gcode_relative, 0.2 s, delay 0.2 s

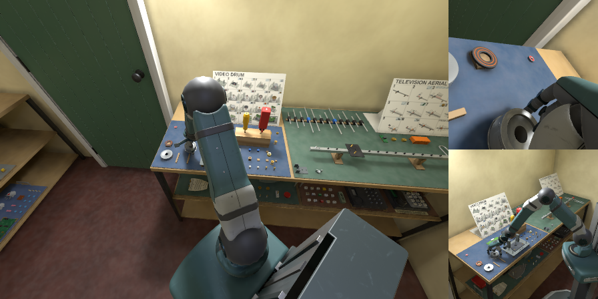R 604 -193 18, 1 0 -100, 93 -36 1, 52, tips 15 1 124, 15 92 125, 7 44 74. Base. Head -43 49. Camera -3 120 735, 49 -45 -75, -68 -73 0

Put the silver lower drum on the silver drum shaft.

G91 G1 X0.0 Y0.0 Z0.0 A0.0 B0.0 C0.0 S39.0
M100 (thumb) 0.1 2.9 -4.2
M100 (index) 0.1 -3.1 -5.2
